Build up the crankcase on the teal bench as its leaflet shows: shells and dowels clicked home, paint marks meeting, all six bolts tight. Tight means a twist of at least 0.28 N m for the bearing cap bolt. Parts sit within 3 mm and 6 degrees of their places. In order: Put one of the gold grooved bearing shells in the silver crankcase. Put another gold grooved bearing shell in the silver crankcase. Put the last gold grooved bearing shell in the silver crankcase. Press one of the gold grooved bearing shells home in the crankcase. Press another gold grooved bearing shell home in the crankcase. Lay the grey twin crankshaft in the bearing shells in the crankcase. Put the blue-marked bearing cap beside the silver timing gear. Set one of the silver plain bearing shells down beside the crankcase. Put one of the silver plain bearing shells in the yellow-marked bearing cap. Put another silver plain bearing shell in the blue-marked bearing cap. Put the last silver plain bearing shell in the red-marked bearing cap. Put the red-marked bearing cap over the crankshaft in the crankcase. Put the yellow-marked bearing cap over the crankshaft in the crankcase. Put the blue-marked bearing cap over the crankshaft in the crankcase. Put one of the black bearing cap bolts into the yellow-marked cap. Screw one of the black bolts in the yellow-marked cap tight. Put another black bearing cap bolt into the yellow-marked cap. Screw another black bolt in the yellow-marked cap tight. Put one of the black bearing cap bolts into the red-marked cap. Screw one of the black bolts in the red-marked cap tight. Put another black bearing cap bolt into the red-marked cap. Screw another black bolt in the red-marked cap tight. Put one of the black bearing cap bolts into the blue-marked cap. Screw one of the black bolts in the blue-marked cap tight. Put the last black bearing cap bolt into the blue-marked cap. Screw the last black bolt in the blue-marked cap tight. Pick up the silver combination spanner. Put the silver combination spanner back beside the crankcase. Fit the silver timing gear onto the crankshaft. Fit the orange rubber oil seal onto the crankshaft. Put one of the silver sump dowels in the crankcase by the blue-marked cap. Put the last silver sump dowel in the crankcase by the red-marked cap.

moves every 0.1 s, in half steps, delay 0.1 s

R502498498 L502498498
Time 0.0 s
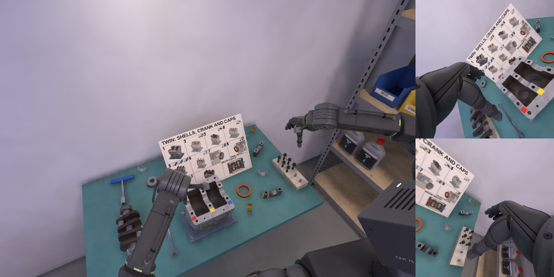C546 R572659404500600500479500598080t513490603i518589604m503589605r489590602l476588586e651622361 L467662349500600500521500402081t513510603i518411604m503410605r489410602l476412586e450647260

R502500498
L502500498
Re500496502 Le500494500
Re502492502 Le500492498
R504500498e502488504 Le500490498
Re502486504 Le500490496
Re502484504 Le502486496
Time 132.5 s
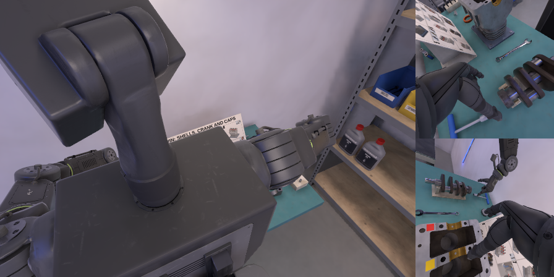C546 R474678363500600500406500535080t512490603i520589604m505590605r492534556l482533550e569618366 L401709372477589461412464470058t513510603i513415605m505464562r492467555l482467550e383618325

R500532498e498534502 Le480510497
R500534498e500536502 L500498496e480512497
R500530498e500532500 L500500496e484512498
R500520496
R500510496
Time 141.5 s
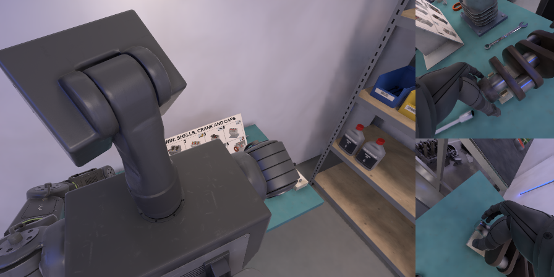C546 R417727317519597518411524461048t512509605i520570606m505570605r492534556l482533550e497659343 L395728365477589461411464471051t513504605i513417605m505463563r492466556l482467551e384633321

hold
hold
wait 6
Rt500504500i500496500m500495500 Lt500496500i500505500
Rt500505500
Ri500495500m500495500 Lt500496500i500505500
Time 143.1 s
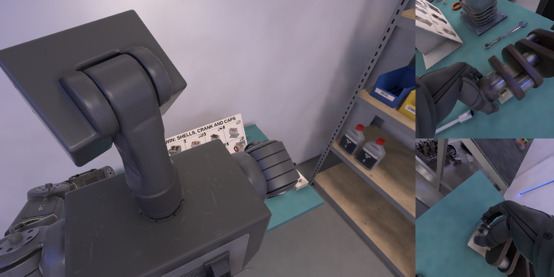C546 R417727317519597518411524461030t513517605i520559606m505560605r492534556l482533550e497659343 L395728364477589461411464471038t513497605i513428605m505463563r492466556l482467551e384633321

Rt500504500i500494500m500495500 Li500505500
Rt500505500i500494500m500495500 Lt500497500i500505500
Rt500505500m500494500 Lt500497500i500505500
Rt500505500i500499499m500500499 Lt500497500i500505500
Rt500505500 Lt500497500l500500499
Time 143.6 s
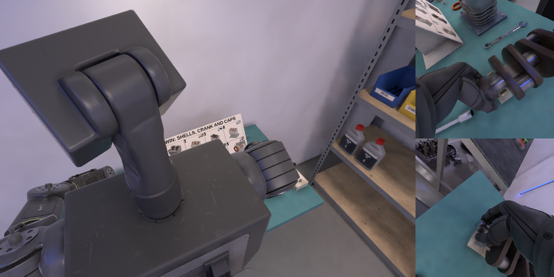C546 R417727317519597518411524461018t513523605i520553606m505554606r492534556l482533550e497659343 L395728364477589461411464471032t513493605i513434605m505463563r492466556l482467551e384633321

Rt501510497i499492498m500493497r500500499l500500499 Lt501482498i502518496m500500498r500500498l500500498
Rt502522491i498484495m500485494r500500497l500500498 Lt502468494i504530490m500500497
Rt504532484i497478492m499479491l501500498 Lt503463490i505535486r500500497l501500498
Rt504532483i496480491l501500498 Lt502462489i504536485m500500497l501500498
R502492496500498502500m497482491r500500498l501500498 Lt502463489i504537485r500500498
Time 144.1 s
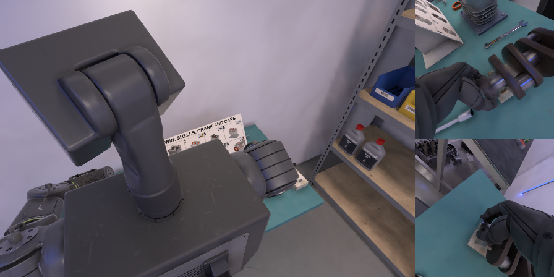C546 R418728317519596518411525462008t514529603i525548605m508550604r492534553l482533548e497659343 L395729364477589461411464471027t513489605i513437605m505463560r492466553l482467548e384633321

Rm496485492r500500498 Lm500500497r500500498l500500498
Rt504529485r500500498l500500498 Lt502465489i505537484r500500498l500500498
Ri495482492r500500498l500500498
Lm500500498r500500498l500500498
Rm496485491r500500498l500500498
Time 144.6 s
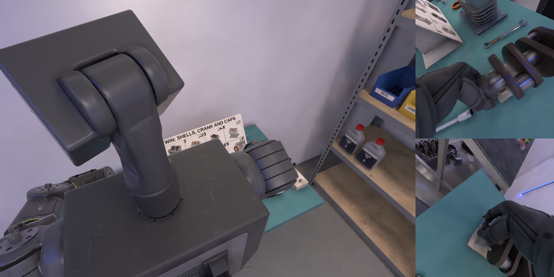C546 R417728317519597518411524461006t513530603i517549605m508549605r492535550l482533545e497659343 L395729364477589461411464471026t513488604i513436605m505463556r492466550l482467545e384633321

R502490498 L506490500
R502486500r500501498l500501499 L506488500i505537485m500500498r500499498l500499499
R502482500 L506484500
R504478500 L506478500
R504474500i502481491m500487492r500500498l500501499 L506474498t505467490m500499499r500499499l500499499
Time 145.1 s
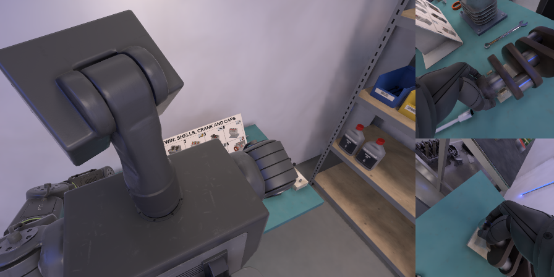C546 R417727316519597518412524460005t512531603i514549604m504548605r492536548l482534544e497659343 L395729364477589461411464471026t511488604i513435605m505463554r492466548l482466544e384633321

R504472500 L504472498
R502472498 L504472498500500500500
R500466498t504528485i497486494m504488493 L504472500
R500466498 L506462502e490482506
R502470498e502498500 L506464502
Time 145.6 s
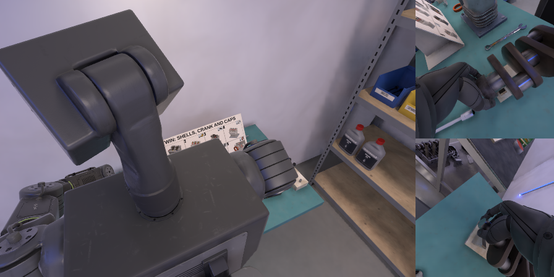C546 R417723317518597519412524460004t513531603i519547604m501548605r492537547l482535543e498659344 L395725365477589461411464471026t511487604i513434606m505462553r492465547l482465543e381631320

R504478498t503527486i498485493m502487492 L506470500
R504484496 L506478498
Ri500483493
R502488498
Rt504526486i502483492
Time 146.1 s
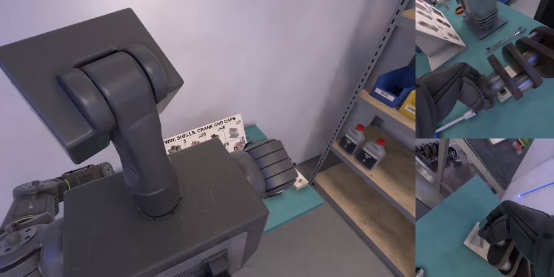C546 R417721316518597518412525460003t511531602i514548604m500547604r492537547l482535543e498659344 L395722365477589461411464471026t511487604i513434606m505462553r492465547l482465543e379628320

hold
hold
Rt503527486i497487495m504487492 Lt505466490r499499500
L506488498500500500500
hold
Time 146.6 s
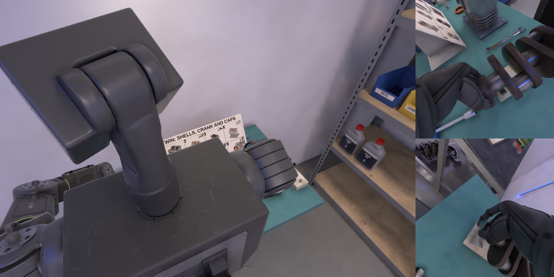C546 R417720317518596519411525461003t511531602i522546604m500547604r492537547l482535543e498659344 L395722365477589461411464471026t510486604i513434606m505462553r492464547l482465543e379628320

hold
hold
Ri494486493
hold
Rt504526486i495485493m504486491
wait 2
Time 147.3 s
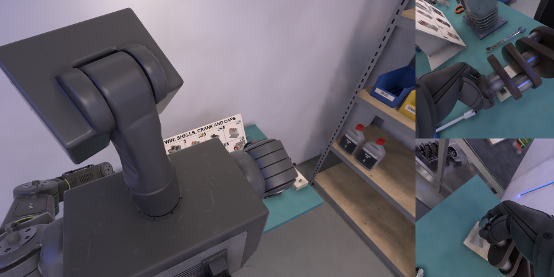C546 R417720316519597518412525460002t510532602i517547604m501547604r492537547l482535543e498659344 L395722365477589461412464471025t510486604i512433606m505462553r491464547l482465543e379628320

Ri501484493m502488493
hold
hold
Rt504524488
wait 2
R504490500 L506486498e504498506
R504478500 L506476498e504486506
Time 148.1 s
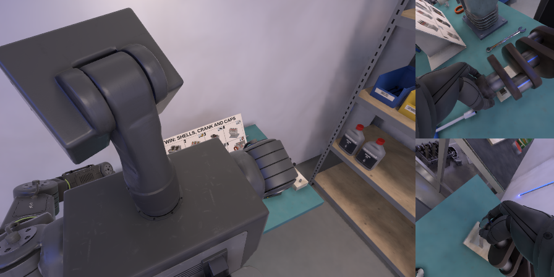C546 R417720316519597518412525460001t510533602i517547604m501545604r492537547l482535543e498659344 L395722365477589461412464471025t509486604i512433606m505462553r491464547l482465543e379628320

R502462500e498470506 L506460498e498464506
R502448498e496458506 L506446498e496450504
R502446498e496454506 L506444496e498450504
R502458498 L506454496
hold
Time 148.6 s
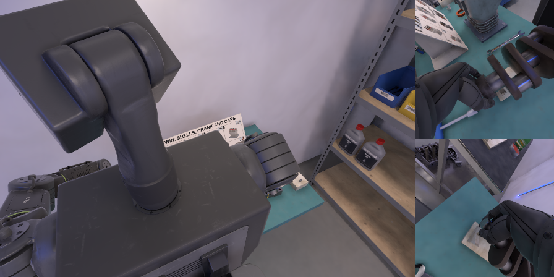C546 R417716317519597518412525460001t510533602i517546604m501545604r492537547l482535543e498653344 L395717365477589461412464471025t510485604i513433606m505462553r491464547l482465543e379622321

L506482498
R502488500
hold
hold
hold
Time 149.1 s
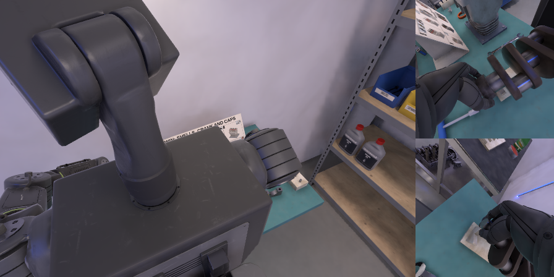C546 R417713316519597518412525460001t510533602i517546604m501545604r492536547l482535543e498651344 L395714365477589461412464471025t509485604i513433606m505462553r491464547l482465543e379620321

R504486500 L506482496
R506480500500500502500t503524488m503488492 L506474496502498500500
R510472500502498502500 L506464496502496502500
R514468502502496504500 L506458496504494502500
R518464503502494504500m500491494 L508454496504492502500
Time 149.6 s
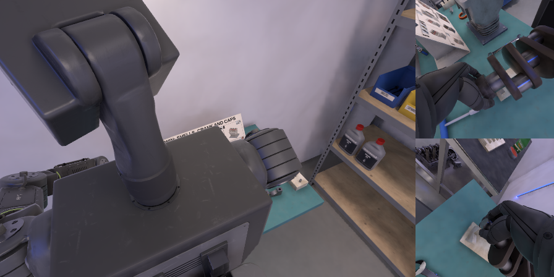C546 R418710317518596519412524460000t510533602i517546604m505545603r491536547l482535543e499651345 L395712365477589461412463469025t509485604i513433606m505462553r491464547l482465543e377618320

R524464505500490502500 L508452494502490502500
R528464505500488502500 L508454494502486502500
R532464509500486502500 L508454494502484502500
R534464509500484502500 L508456494502484500500
R536464511500484502500 L510456494502484500500e482474491
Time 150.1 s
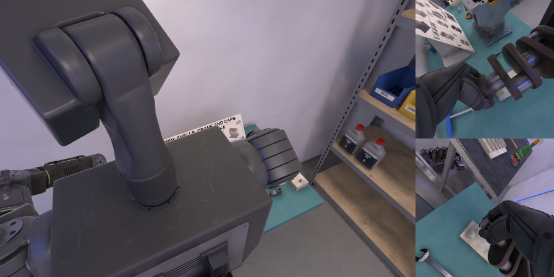C546 R422705318514596522415523453000t510533602i517546604m506545603r491536547l482535543e503650349 L395705364478589460416462461025t509485604i513433606m505462553r491464547l482465543e371612317

R538466511500482502500 L510458492502482500500
R538466513500482502500 L512458492502482502500
R538466513500482500500 L512458490500480500500
R538466513498482500500 L512458490500480500500e482474491
R536466515498482500500 L512458490500480500500
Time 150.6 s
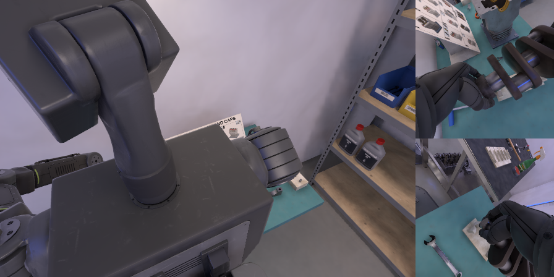C546 R429699321509596525422523442000t510533602i517546604m506545603r491537547l482535543e509647356 L396699363483589458422462450025t510485604i513433606m505462553r491464547l482465543e367607315

R536466515498482500500 L512458490502482500500
R538466515500482500500 L514460490502480500500
R541466517500482500500t504524488 L516460490502480500500
R543470517500482500500 L518462489500480500500e488478494
R543470519498480500500 L520464491500480500500
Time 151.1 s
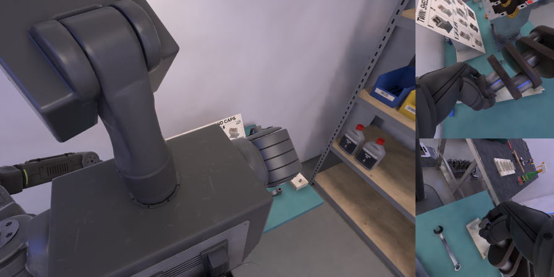C546 R436694324505596526430522432000t510533602i517546604m506545603r491536547l482535543e514643362 L398693361488589457430462439025t510485604i513433606m505462553r491464547l482465543e363602311

R545474519498480500500 L522466491500480500500
R545474521498480500500 L522468491502480500500
R547478523498482500500 L524470489502480500500e494480498
R547480523500482500500 L524472489502480500500
R547482523500482500500 L526474491502480500500
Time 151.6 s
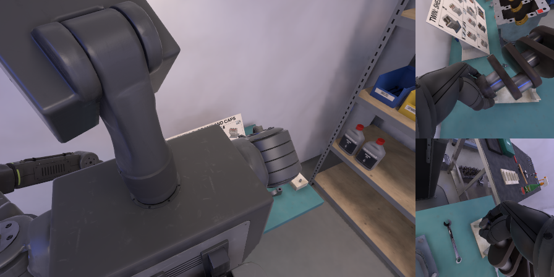C546 R445690329500596527441522422000t510533602i517546604m506545603r491536547l482535543e522639368 L401689359494589456440461430025t510485604i513433606m505462553r491464547l482465543e361598310

R547484521500482500500 L528476491500480500500
R547484521498482498500 L530478493500480500500
R547486523498482498500t505524487i499484492 L530480493500482500500
R545488523498482498500 L530482491502482500500
R545488521498482498500i499485493 L530482493502482500500e502492508
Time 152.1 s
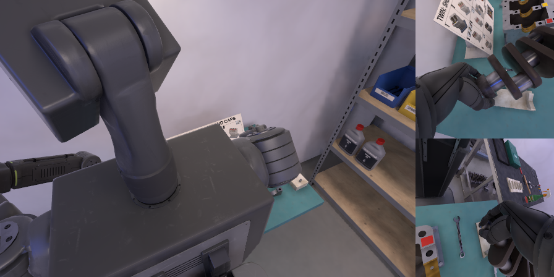C546 R453689333496596527451522415000t511533602i518546604m506545603r491536547l482535543e530633373 L405687358500589455450461423025t510485604i513433606m505462553r491464547l482465543e360595309

R545490519498484498500i497488494 L532484493502482500500
R545490521500484498500i498486494 L532484493502482500500
R545492521500484498500t505524488i499481492m499490495 L532486491502484500500
R543492521500484498500i498482493 L532488493502484500500
R543492519498484498500 L532488493500484500500e506500510
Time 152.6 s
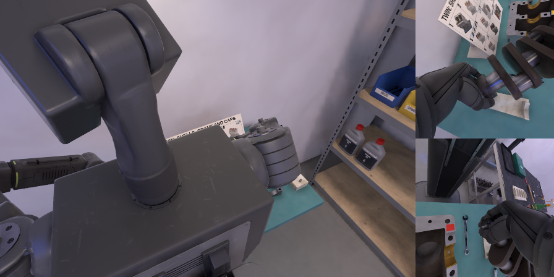C546 R462688338493596526463522410000t512534602i520546604m507543603r492536547l482535543e538628376 L412686357506589456461461416025t510485604i513432606m505462553r491464547l482465543e360594310

R543492521498484498500 L532488493500484500500
R543492521500484498500 L532488491500484500500
R543492521500484500500 L532488491502482500500e506504508
R541492521500482500500 L532488491502482500500
R541492521500482498500t505525486m497491494 L532488489502484500500
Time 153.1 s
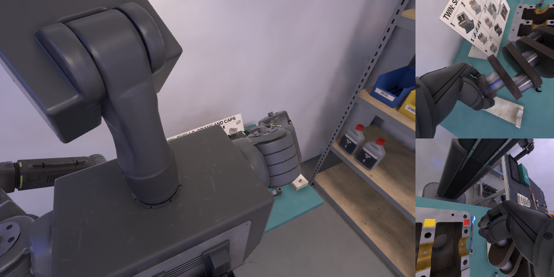C546 R470688343489596525474522406000t512534602i519546605m507542603r492536546l482535543e545623377 L418686355511589456472461412025t510485604i513432606m505462553r491464547l482465543e361595311

R541494521500482498500e522472507 L532488489502484500500
R539494521500484498500 L532488491500484500500
R539494521498484498500 L534490491500484498500
R539492521498484498500 L534490491500484498500e510512510
R539492521500484498500 L534490491502484500500
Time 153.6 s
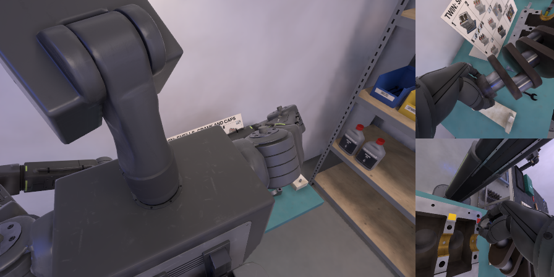C546 R477688348486596524486522403000t512534602i519546605m507542603r492536546l482535543e551618378 L424686354516589458482460410025t510485604i513432606m505462553r491464547l482465543e362598312

R537492521500484498500 L532488491502484500500
R537492519500484498500 L532488489502482500500
R537492521500484498500 L532488491502482500500
R537492521500484498500 L534490491502484500500
R537492521500484498500 L534490491500484500500
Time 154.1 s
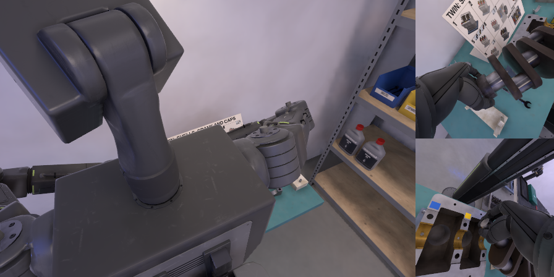C546 R485688353483596522498522402000t512534602i519546605m507542603r492536546l482535543e556614377 L431686353521589460494461408025t510485604i513432606m505462553r491464547l482465543e363601313

R535492519500482498500 L534490491500484500500
R535492521500482498500t506525487i496481491m497491495 L534488491500482500500
R533492521500482498500 L534490491502482500500e514518512
R533492521500484498500 L534490491502484500500
R531492519500484498500i496483491e508484502 L534488491502484500500
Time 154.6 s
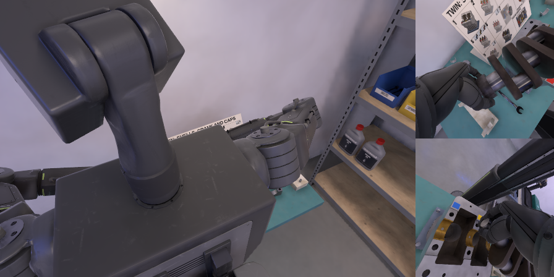C546 R491688359481596519510522403000t513534602i520546605m507542603r492536546l482535543e561610376 L438686351526589463505461408025t510485604i513432606m505462553r491464547l482465543e366606314

R531492519500484498500 L534488489502484500500
R531492519500484500500 L534488489502482500500
R531490519502484500500i496482491 L534488491502482498500
R531490519502484498500 L536490491502484498500e524518515
R529490517500484498500 L536490491502484500500
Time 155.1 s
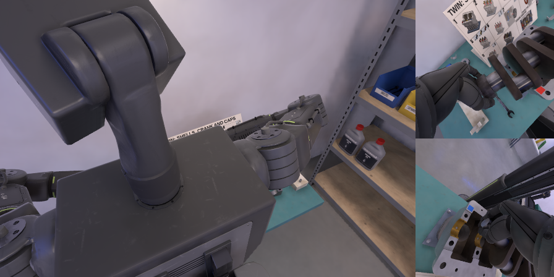C546 R497689363479596517520522405000t513535602i519545604m507542603r492536547l482535543e564607375 L445686350530589467515461409025t510485604i513432606m505462553r491464547l482465543e369611316

R529492519500484498500i495485493 L536490489500484500500
R529492519500484498500 L536490491500484500500
R529492519500484498500t505526486i494485494m497490495 L536490491500484500500
R527494517500484500500 L534492491502486500500
R526494515502484500500i493486494m497489494 L534492493502486500500
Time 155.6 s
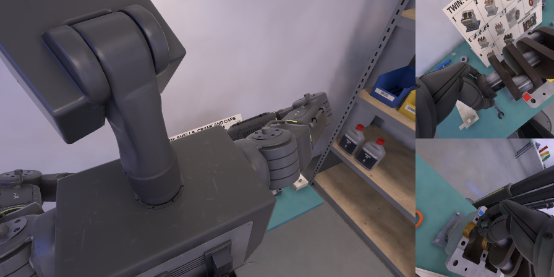C546 R504689369477596514533522408000t514537601i523543604m507542603r492536547l482535543e566605374 L454686349534589470527460412025t510485604i513432606m505462553r491464547l482465543e375616319

R526494515502486500500t504523488i493488495m497485492 L536492493502486500500
R526496513502488498500 L536494495502488500500e535516517
R524498513500492498500 L534496497502492500500
R522500509t505523487i493488495m499485492 L530498501
R518500507 L524498503500498500500
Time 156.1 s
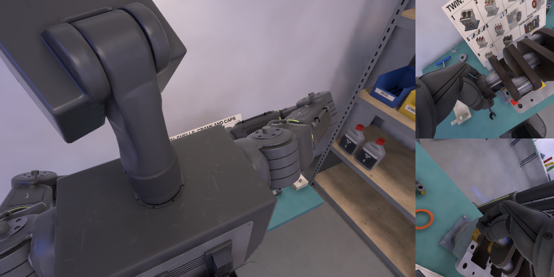C546 R509690372476596513541522411000t513539602i522541604m505544605r492536547l482535543e568603373 L460687349536589474534461414025t509485604i513432606m505462553r491464547l482465543e381620322

R512500504 L518498503
R508498500i493487494m499484491 L512496502
hold
Ri493485493
Ri493483491
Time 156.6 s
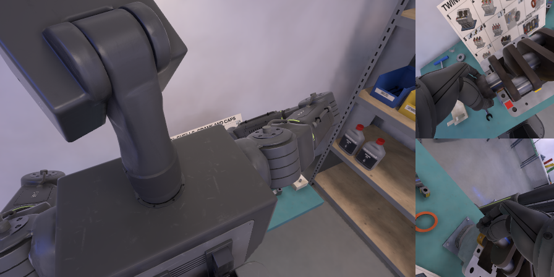C546 R512692374476596512542522412000t513539602i521542605m505544605r492536547l482535543e570603372 L464689350536589474535461415025t508485604i512432606m505462553r491464547l482465543e384622323

Ri493482490
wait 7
R494490494500500500500
R494490496 L500490498502500498500
R492492498500498500500 L500492498
R488492500500498498500 L498494498502498498500
R486494502500498498500 L498496498
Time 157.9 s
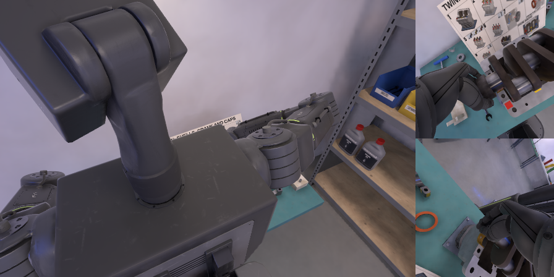C546 R512692374476596512542522412000t513539602i521540604m505544605r492536547l482535543e569603373 L464689350537589474536461415025t508485604i512432606m505462553r491464547l482465543e384622323

R486494502502498498500 L498496498500498498500
R488496500 L498498498500498498500e502500502
R492498498500498500500 L500498498
R494498494 L500498496
R494498494500500500500 L502498496
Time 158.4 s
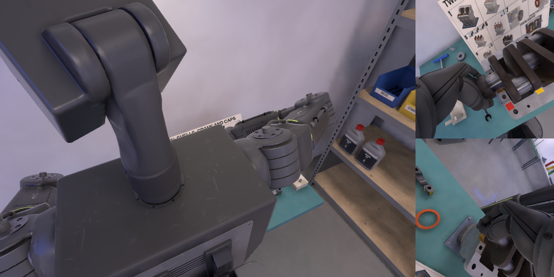C546 R511693376477596512544522413000t513539602i521540604m505544605r492536547l482535543e567604374 L463690350538589475537460416025t508485604i512432606m505462553r491464547l482465543e384623322

R494498494 L502498496
R494498494t506522488m499483491 L502498498
R494500494 L502498498
R494500492 L502498498e506500504
R494500492m499482490 L502498496e506500504
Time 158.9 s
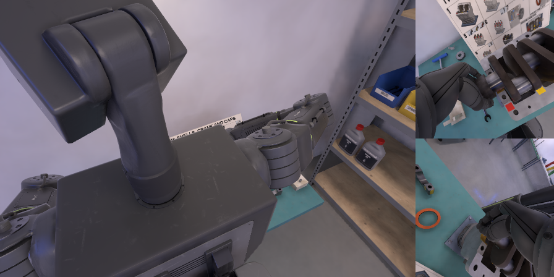C546 R511695376477596512545522413000t513539602i521540604m505544605r492536547l482535543e567605374 L463693350539589475538460416025t508485604i512432606m505462553r491464547l482465543e384624322

R494498492 L502498496
R494498494 L502498498e506500504
R496500494 L502498498e506500504
R496500494 L502498498e506500506
R496500494 L502498498
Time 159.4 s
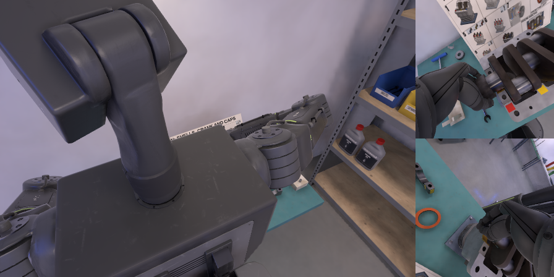C546 R511696376477596512545522413000t513539602i521540604m505544605r492536547l482535543e566606374 L463694350538589475538460416025t508485604i512432606m505462553r491464547l482465543e385625321

R494498494 L502498496
R494498492 L502498496
R494496492 L502496496e506498504
R494494492
L502492498
